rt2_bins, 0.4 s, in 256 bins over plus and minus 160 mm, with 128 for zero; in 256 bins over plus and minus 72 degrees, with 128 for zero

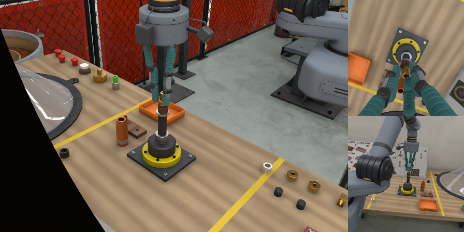R 402 411 188, -1 -1 -100, -83 56 0, 21. Base. Camera 55 963 558, 42 -73 -55, -85 -52 4

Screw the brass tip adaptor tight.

0 129 128 128 128 128 208 212 128 128 128
